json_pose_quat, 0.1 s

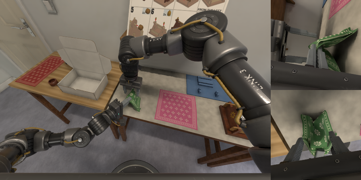R 527 23 97, 0 0 -100, -29 -96 0, 65. L 484 35 88, 76 -65 -10, -8 7 -99, 3. Base. Head 0 50. Camera 127 0 599, 64 0 -77, 0 -100 0
{"right": {"position": [0.527, 0.023, 0.097], "rotation": [0.001, 0.989, -0.147, 0.000], "gripper": 0.065}, "left": {"position": [0.484, 0.035, 0.088], "rotation": [0.279, -0.311, 0.675, -0.608], "gripper": 0.003}, "base": [0.000, 0.000, 0.000], "head": [0.001, 0.873]}

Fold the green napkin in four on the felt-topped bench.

{"right": {"position": [0.522, 0.025, 0.096], "rotation": [0.000, 0.989, -0.147, -0.001]}, "left": {"gripper": 0.005}}
